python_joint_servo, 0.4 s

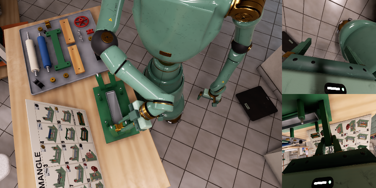R joints 89 -5 -113 70 99 -125 -3, 544 -63 990, 46 -61 -64, 79 61 0, 23. L joints -19 21 -19 56 30 -33 14, 75 343 521, 1 0 -100, 0 -100 0, 110. Torso joints 397. Base. Camera 721 73 1765, -39 -13 -91, -33 94 1
right.servo_j([1.553, -0.094, -1.979, 1.217, 1.730, -2.185, -0.057])
right.gripper.move(0.023)
left.servo_j([-0.324, 0.359, -0.323, 0.969, 0.529, -0.569, 0.249])
left.gripper.move(0.110)
torso.move(0.397)
base.move(0.000, 0.000, 0.000)

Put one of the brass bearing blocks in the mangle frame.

right.servo_j([1.433, -0.132, -2.010, 1.097, 1.590, -2.082, -0.115])
right.gripper.move(0.000)
left.servo_j([-0.324, 0.359, -0.323, 0.968, 0.528, -0.568, 0.249])
